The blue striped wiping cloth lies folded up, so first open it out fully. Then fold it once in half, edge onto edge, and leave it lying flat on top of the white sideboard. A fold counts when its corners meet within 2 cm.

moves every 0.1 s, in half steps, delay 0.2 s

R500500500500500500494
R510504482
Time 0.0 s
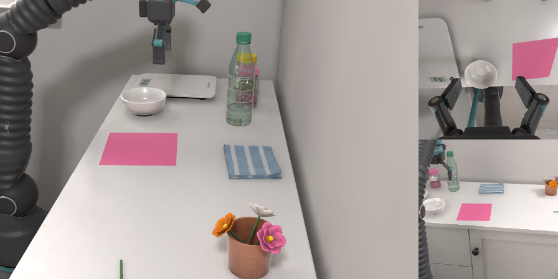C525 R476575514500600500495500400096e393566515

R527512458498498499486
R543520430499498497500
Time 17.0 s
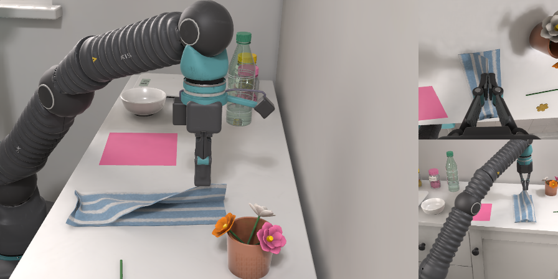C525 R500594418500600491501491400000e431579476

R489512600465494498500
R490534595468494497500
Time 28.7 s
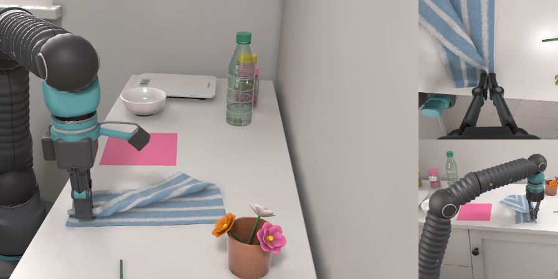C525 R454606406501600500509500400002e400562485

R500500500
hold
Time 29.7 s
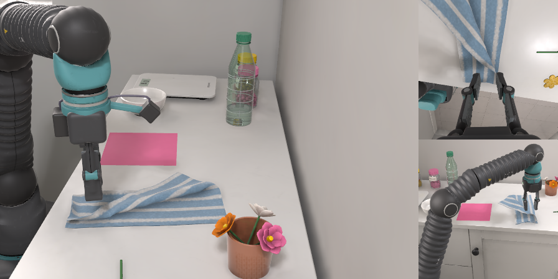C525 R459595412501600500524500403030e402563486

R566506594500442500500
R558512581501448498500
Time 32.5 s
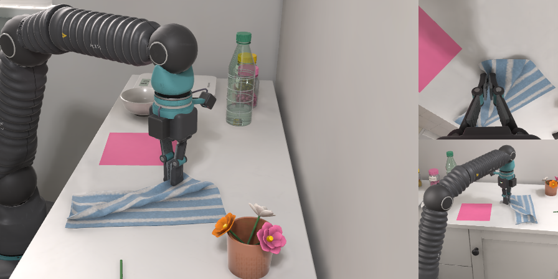C525 R487607438500600500580500441002e409563493

R500500500
hold
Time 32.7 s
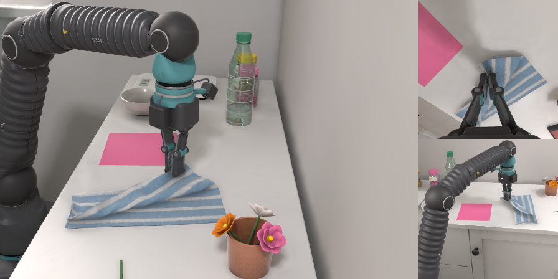C525 R488603437500600500580500441002e411563493

hold
R509482480515518496500
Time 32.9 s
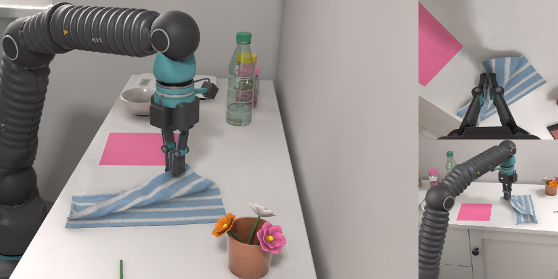C525 R488603437500600500580500441002e411564492

R520466458532538493500
R526466445540548491500
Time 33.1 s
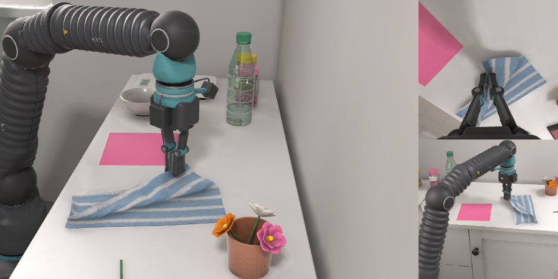C525 R488602437500600501580500439002e411563492

R527472443540552491500
R527488443540556491500
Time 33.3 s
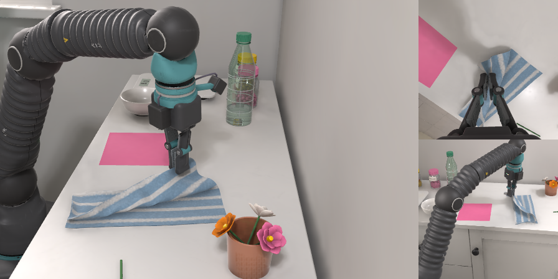C525 R491598432505599514569507428002e415567486

R527508443539556493500
R527528443538558495500
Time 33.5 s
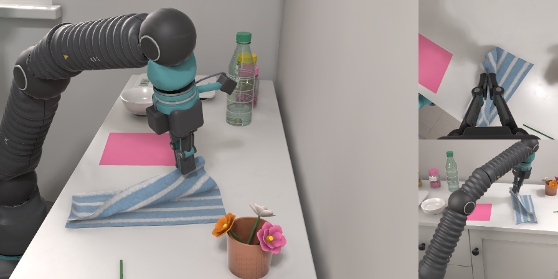C525 R493595426512596526554516417002e421573476

R527544443534558497500
R522548454526548498500
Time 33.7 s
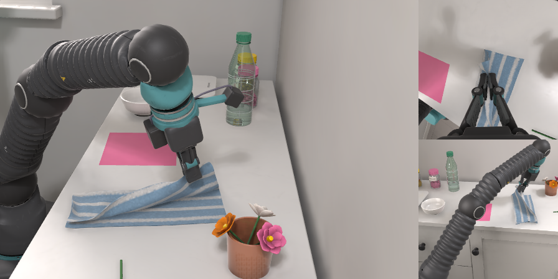C525 R496597420521591536536527411002e424580467

R514542469517534500520
R507524483507518500500
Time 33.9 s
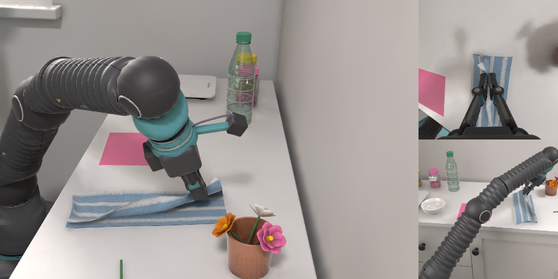C525 R499602414529586541518537409002e424584461

hold
hold
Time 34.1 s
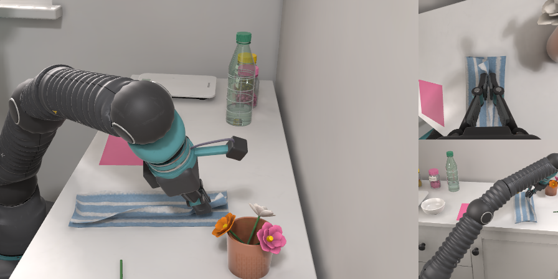C525 R500606411533584543508542410002e423584459

hold
hold
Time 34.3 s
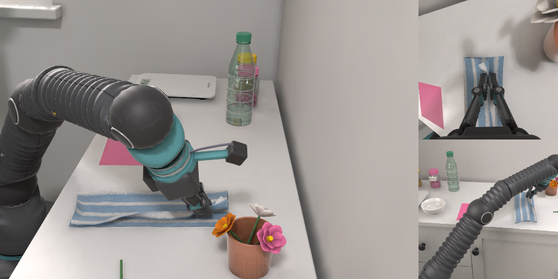C525 R500606411534584542508542410006e423584459

R501498498
R502482490
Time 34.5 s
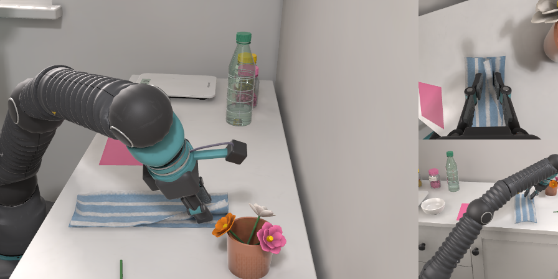C525 R500606411534584542508542410022e423584459

R500462483496500502509
R480436494475498507500
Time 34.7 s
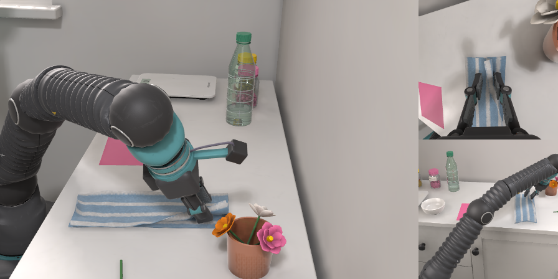C525 R500605411534584542508542410023e423584459

R460418516457494516526
R443412543454500521500
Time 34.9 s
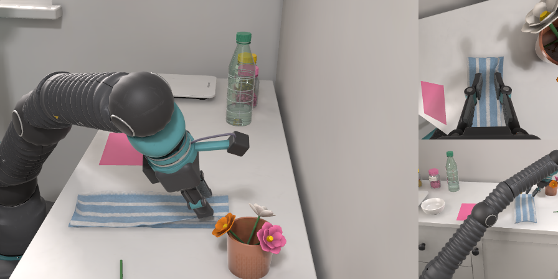C525 R500601408533586539507539408023e426589456

R438432554460508526536
R427442574468516529500
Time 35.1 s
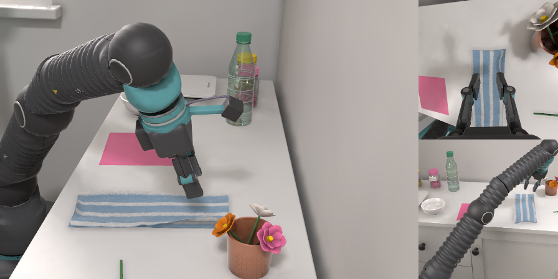C525 R495591411526593524507523403040e426586459

R428460584477522530522
R432470584485524526500
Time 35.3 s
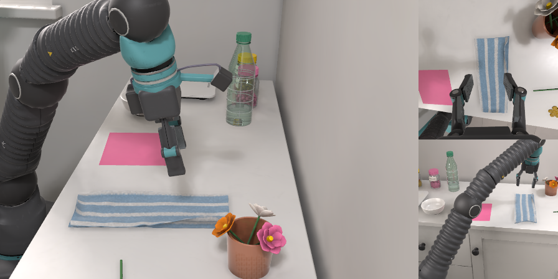C525 R488585418518598511501511401066e421576470

R447484570492522522500
R468496543498514513500
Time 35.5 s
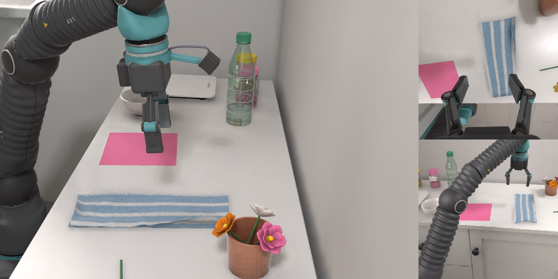C525 R480581427508600502491503400080e414568482

hold
R498500503502502501500
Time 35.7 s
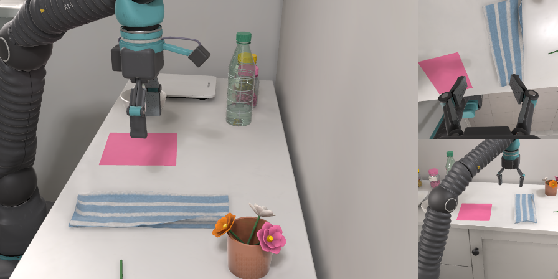C525 R475580434501600500484500401081e409564489

hold
hold
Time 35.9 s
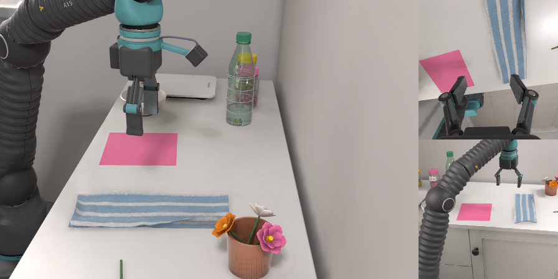C525 R475580435500600500482500402081e408563491

hold
hold
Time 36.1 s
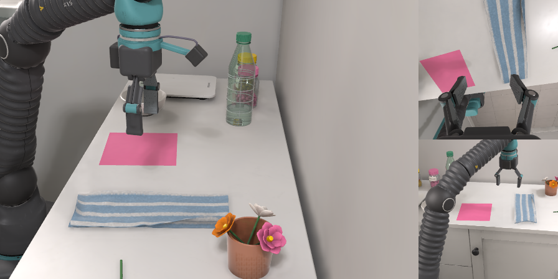C525 R475580435500600500482500402081e408563491

hold
hold
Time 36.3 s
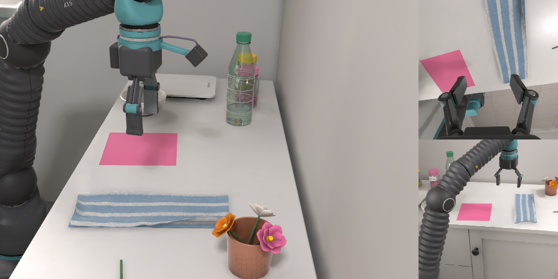C525 R475580435500600500482500402081e408563491

hold
hold
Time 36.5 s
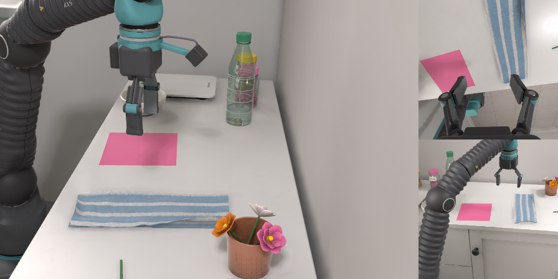C525 R475580435500600500482500402081e408563491

hold
hold
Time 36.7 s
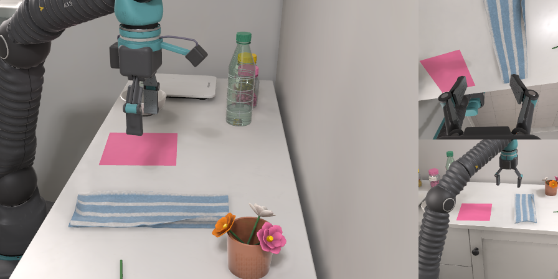C525 R475580435500600500482500402081e408563491

done
